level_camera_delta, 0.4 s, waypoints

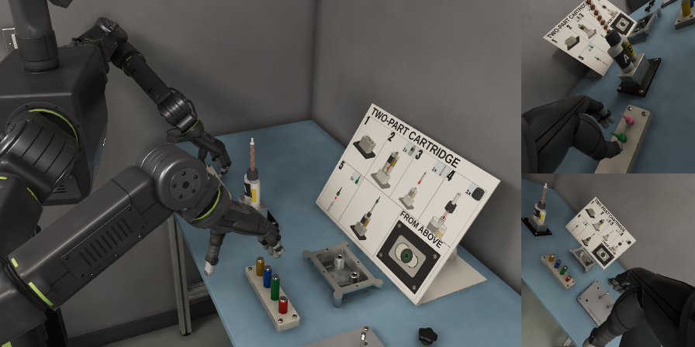R -32 489 601, 0 100 0, 85 0 53, 81, tips 13 -10 103, 18 89 104, 3 90 105, -11 90 102, -24 88 86. L -130 709 1234, 0 100 0, -100 0 9, 28, tips 13 -19 105, 20 -60 105, 5 -60 105, -8 -34 55, -18 -32 50. Camera 772, 0 50 87, 100 0 0

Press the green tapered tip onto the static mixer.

R500500500t500500500 L501529501500500500499t500499500i500501500m500501500r500500500l501500499
